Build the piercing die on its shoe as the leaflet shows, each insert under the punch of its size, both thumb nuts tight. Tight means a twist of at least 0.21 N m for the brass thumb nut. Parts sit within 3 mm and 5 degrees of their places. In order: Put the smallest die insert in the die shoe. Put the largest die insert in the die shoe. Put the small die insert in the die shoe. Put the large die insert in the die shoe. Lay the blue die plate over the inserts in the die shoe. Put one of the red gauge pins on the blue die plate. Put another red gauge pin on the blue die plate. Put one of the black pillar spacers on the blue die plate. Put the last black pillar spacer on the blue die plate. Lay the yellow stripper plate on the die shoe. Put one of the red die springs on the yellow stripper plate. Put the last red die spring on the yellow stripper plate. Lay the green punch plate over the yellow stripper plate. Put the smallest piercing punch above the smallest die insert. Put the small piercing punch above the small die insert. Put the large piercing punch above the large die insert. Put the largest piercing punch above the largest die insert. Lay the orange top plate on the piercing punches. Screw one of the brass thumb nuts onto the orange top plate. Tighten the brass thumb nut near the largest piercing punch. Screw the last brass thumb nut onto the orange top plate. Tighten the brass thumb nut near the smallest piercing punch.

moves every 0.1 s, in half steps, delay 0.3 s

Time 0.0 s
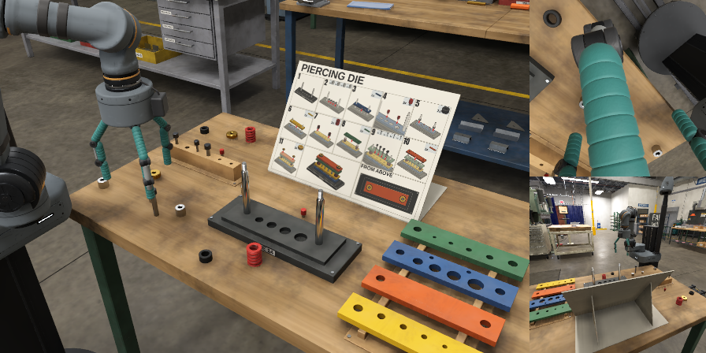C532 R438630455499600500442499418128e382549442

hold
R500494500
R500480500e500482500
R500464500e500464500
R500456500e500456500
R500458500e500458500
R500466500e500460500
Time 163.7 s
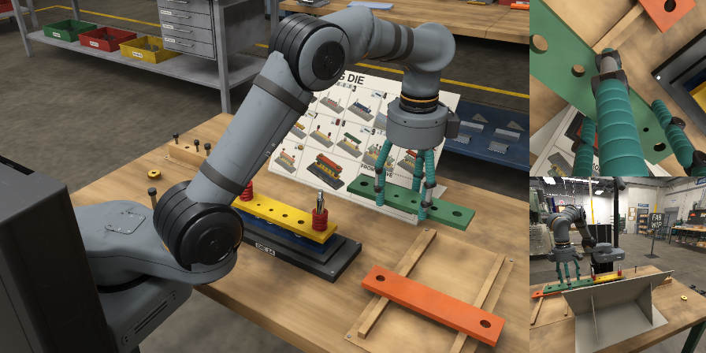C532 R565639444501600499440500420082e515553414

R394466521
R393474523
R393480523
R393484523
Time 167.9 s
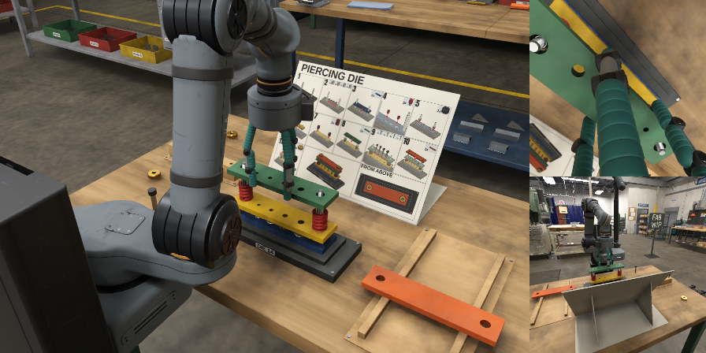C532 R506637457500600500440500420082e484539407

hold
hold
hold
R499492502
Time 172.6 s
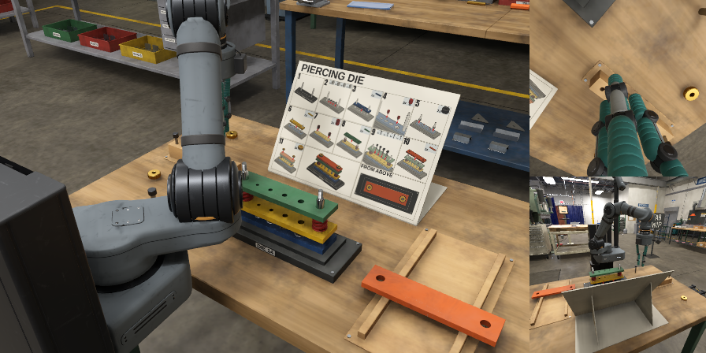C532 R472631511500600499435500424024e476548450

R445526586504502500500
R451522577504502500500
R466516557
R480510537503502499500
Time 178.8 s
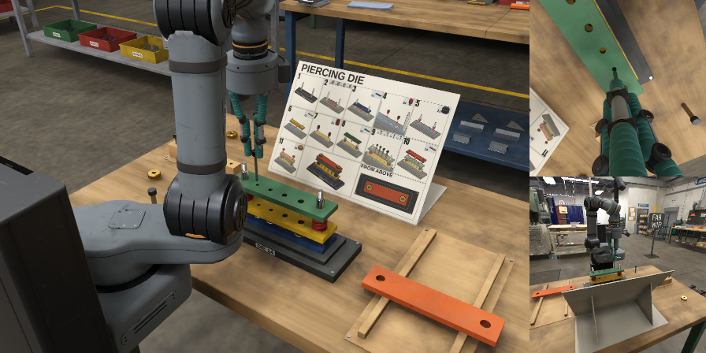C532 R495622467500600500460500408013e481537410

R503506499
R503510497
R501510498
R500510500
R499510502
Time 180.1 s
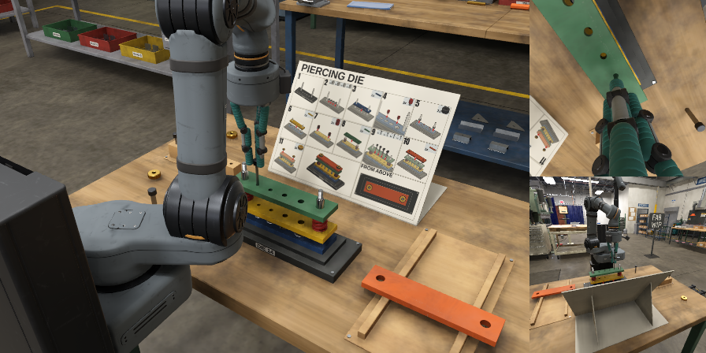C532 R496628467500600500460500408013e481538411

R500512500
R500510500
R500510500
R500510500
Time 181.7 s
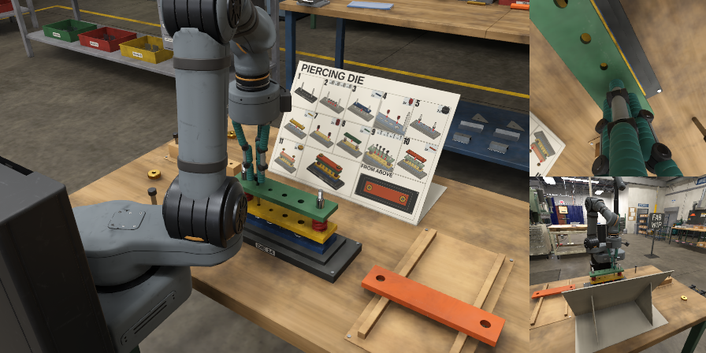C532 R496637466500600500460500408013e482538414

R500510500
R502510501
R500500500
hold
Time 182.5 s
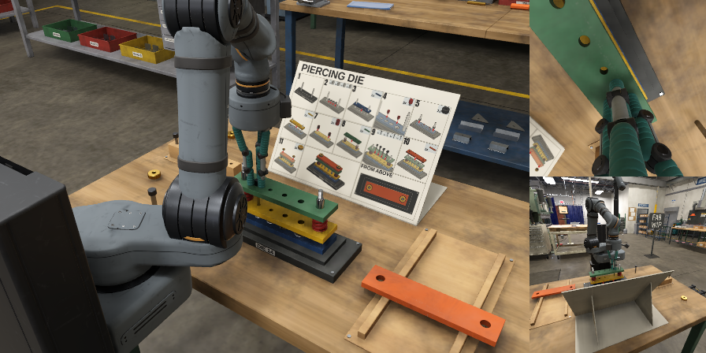C532 R496640466500600501460500408013e483539415

R500500500500500500514
R500500500500500500507
hold
hold
hold
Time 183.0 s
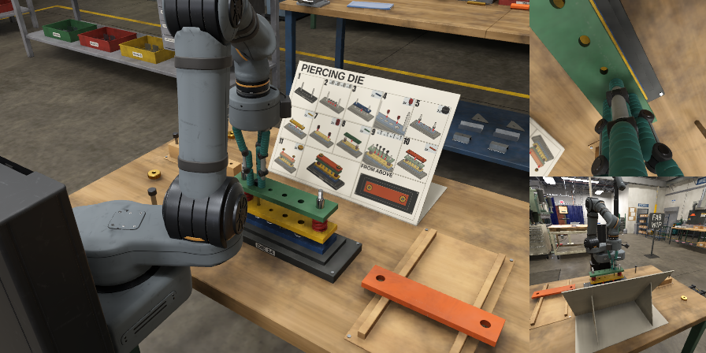C532 R496640466500600501460500408017e483539415

hold
R500488500
R499472502
R495450507
R489438517500498500500
R472448541
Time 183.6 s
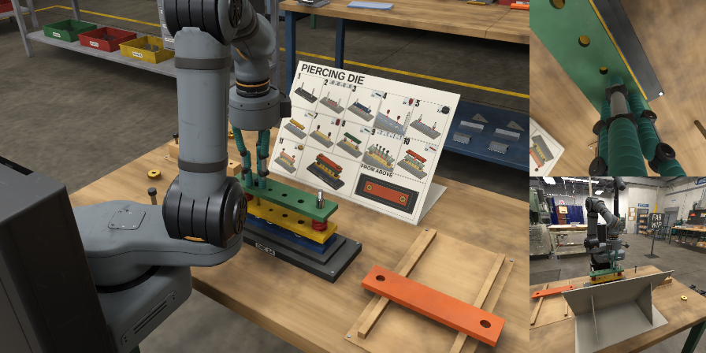C532 R496639466500600500460500408020e482539415

R456468564498498499506
R445492581498496499500
R440510588
R438518587499496502500
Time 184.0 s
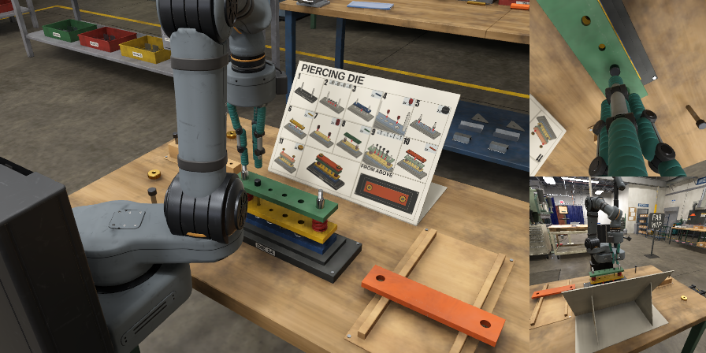C532 R493628471500600501461501408020e481538414

R440518588
R440516588502496501500
R440516588
R438516587503496499500
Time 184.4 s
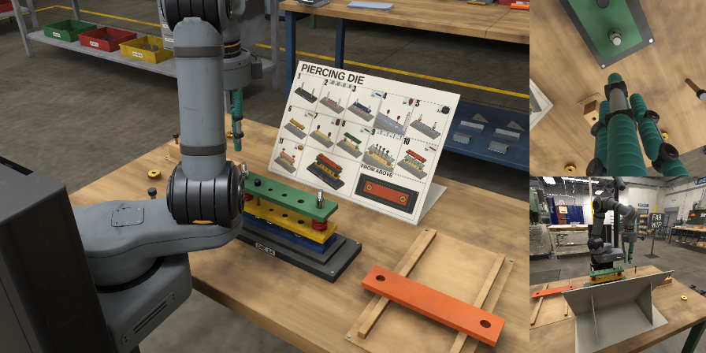C532 R481628489500600500463500407026e478540432

R440516588
R439516590502496501500
R439518590502496501500
R440518588502496501500e461544584
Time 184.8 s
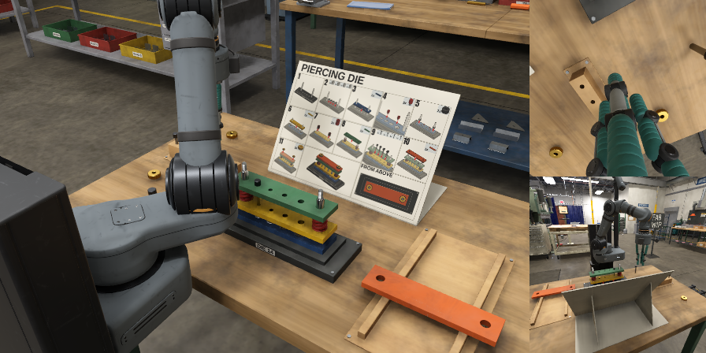C532 R468631508500600499466499406026e473545451

R440516588503496499500
R442516588503496499500
R440518588
R445518581502496501500
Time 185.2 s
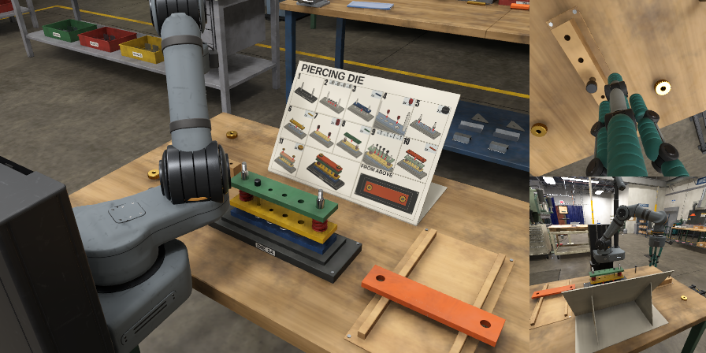C532 R455635527500600499468499405026e464553470

R451514571
R466508551
R480506533
R494502515
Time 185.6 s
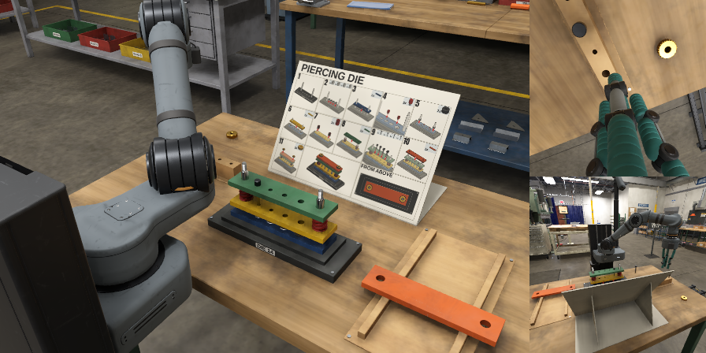C532 R442639545500600498470498404026e453563488

hold
hold
R500500500
hold
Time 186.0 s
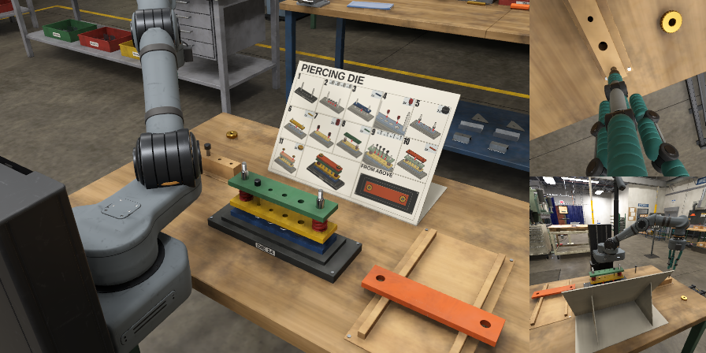C532 R437640553500600499471499404026e448568496

hold
R499500502
hold
hold
R502500501
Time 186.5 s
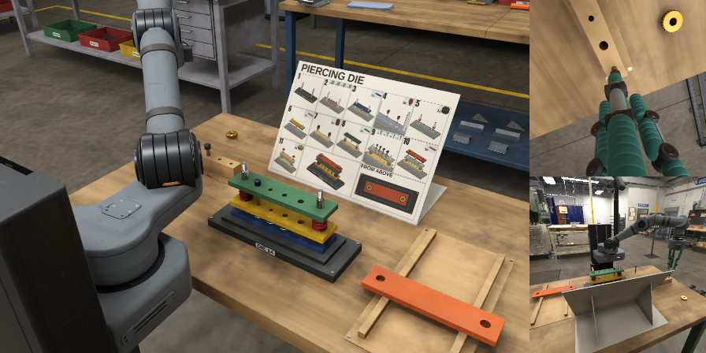C532 R437640553500600499471499404026e448568495

R502500501
hold
R500506500
R500514500
R500526500
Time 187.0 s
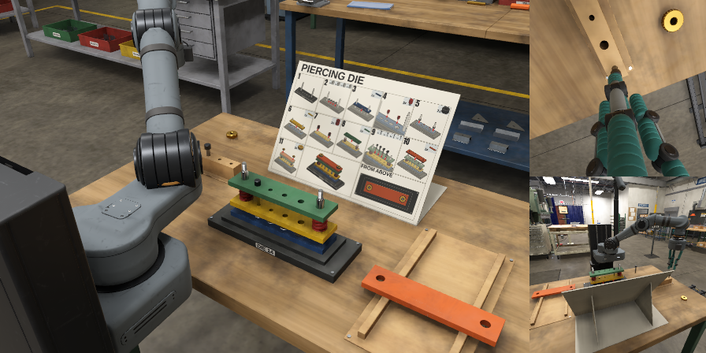C532 R437640553500600500471500404026e448568495

R501538498
R501544498
R500542500
R500534500
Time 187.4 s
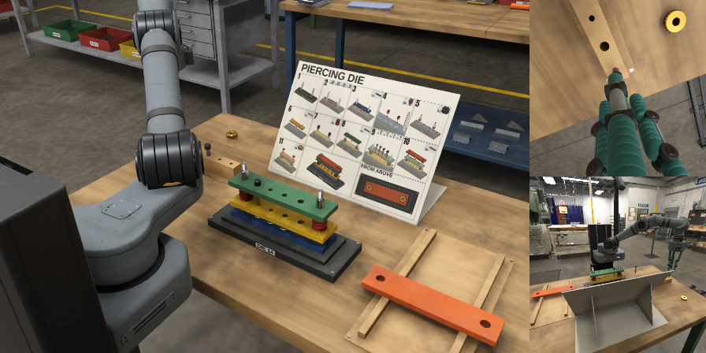C532 R437643553500600499471499404026e448569496

R500524500
R500516500
hold
hold
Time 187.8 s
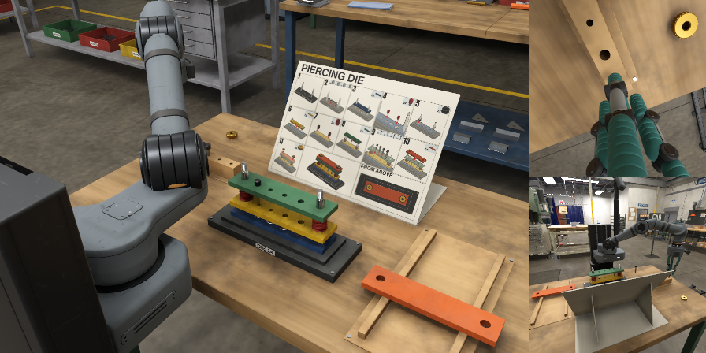C532 R438652553500600499471499404026e449572496

hold
R500500500500498500483
hold
R500500500
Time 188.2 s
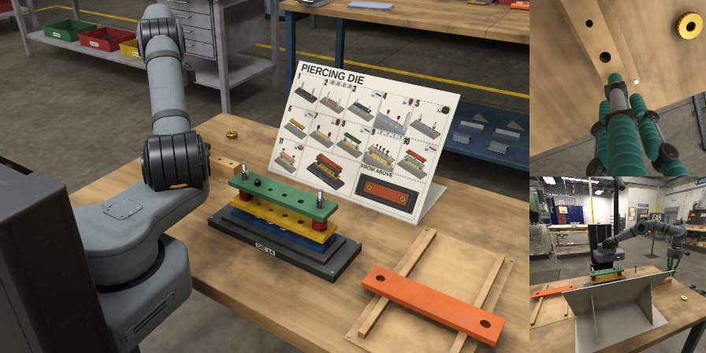C532 R438654553500600499471499404026e449573496

hold
hold
hold
R500500500500500500493
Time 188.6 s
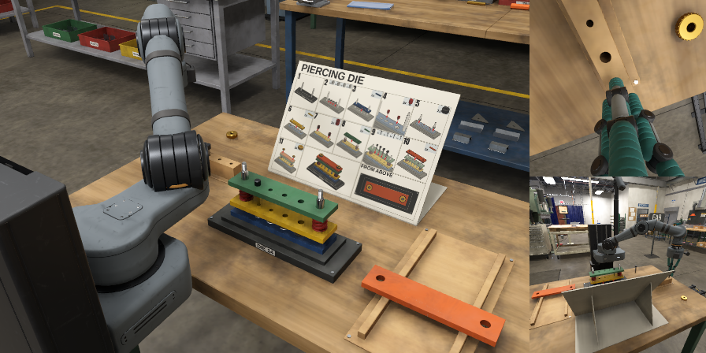C532 R438654553500600499472499404015e449573496

hold
hold
hold
hold
R500486500
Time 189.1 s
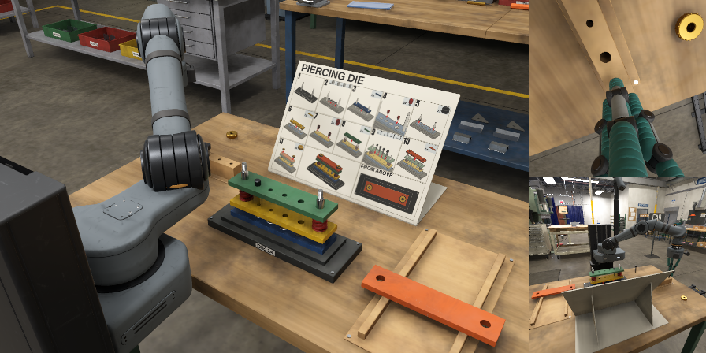C532 R438654553500600499472499404015e449573496

R500468500
R500442500
R502418496
R508402492
R516398483
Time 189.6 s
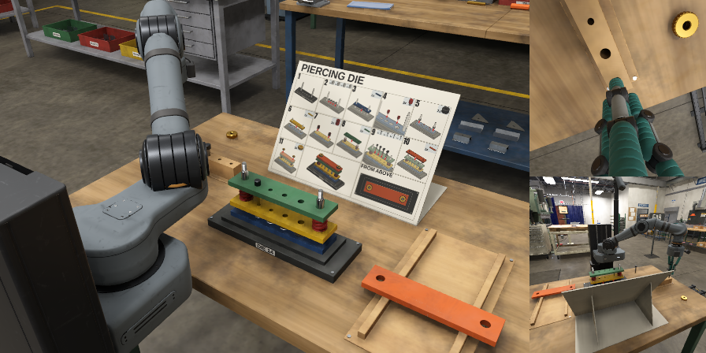C532 R438649553500600499472499404015e449572496

R537414463
R559436442e542454446
R575462429e559454429
R582480421e564456423
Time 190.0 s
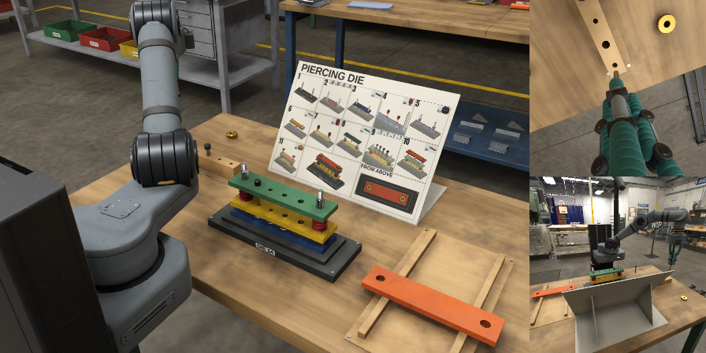C532 R440629551500600500472500404015e448564493

R580490421
R579490420
R579490420
R577490417
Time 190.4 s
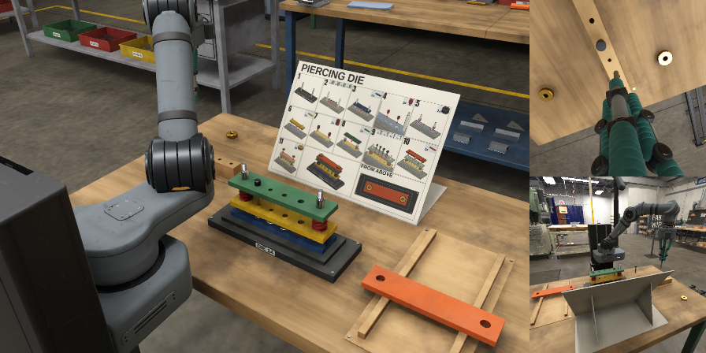C532 R456621535500600500472500404015e460553479

R573490413
R567490411
R562490409498500499500
R559492405
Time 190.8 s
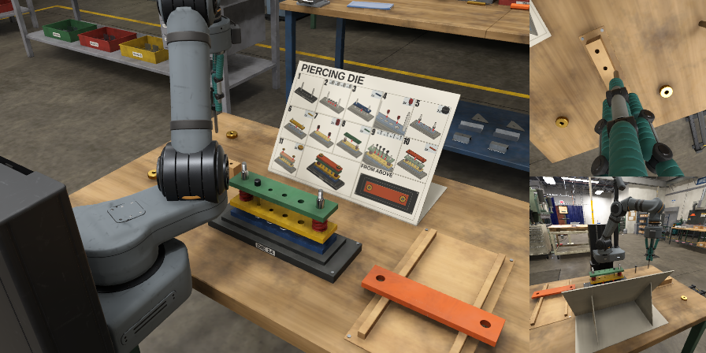C532 R472619517500600500472500404015e471546461

R556492402
R552492400
R548490401
R548490401
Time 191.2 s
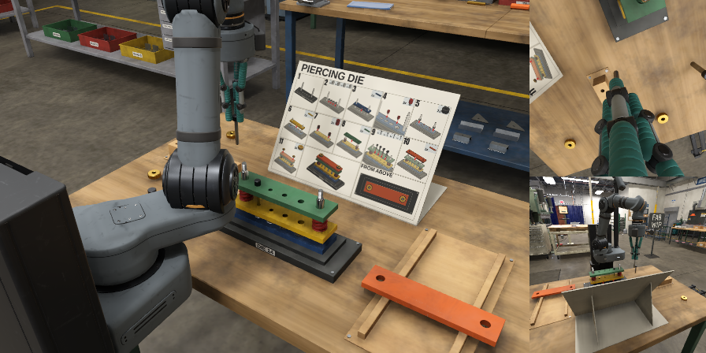C532 R486617497500600501472501404015e477540441

R547492402
R544496408
R535510430
R523526455e505500467
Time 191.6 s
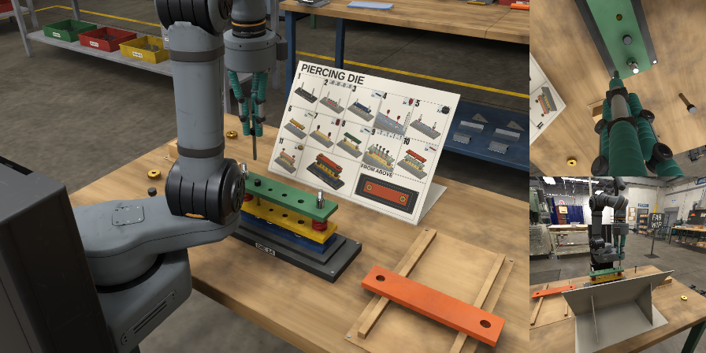C532 R496615475500600501472501404015e479537421

R513534479
R505530493
R500518500
hold
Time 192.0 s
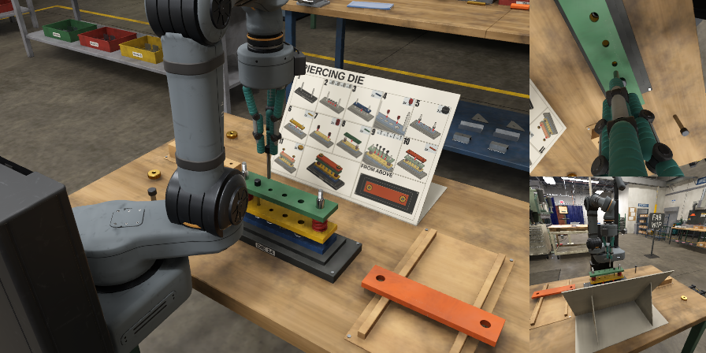C532 R502619462500600500472500404015e479537409

hold
hold
hold
R502502501
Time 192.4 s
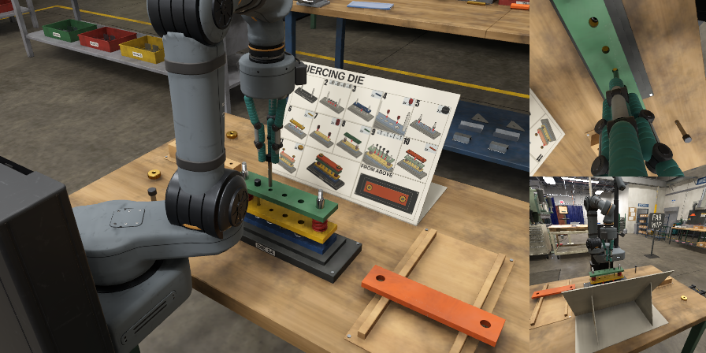C532 R502622461500600499472499404015e480537409

R502506501
R502510501
R500510500
R498510499
R500510500
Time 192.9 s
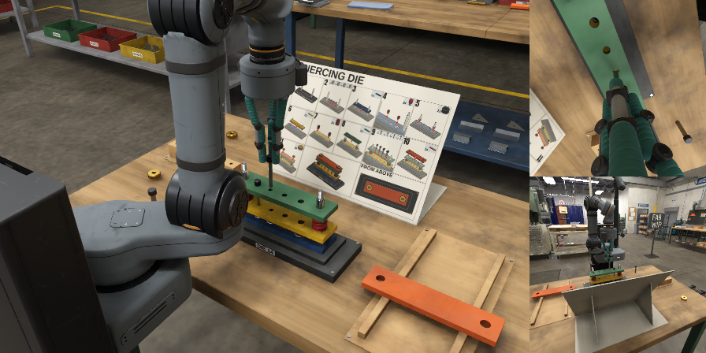C532 R503623462500600500472499404015e480537409

R500510500
R501512498501500498500
R501512498
R502510501
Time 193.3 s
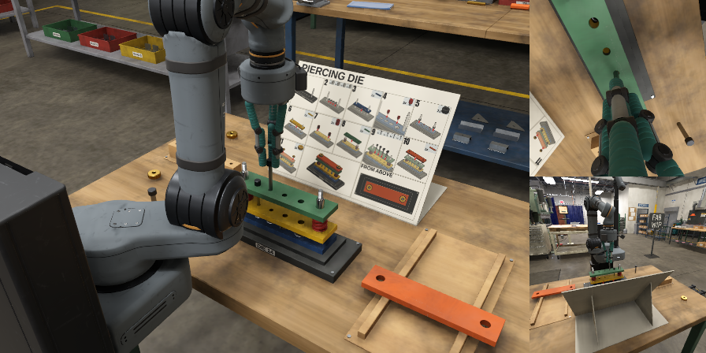C532 R503625462499600500472500404015e480537409

R502510501
R502510501
R502510501
R502510501
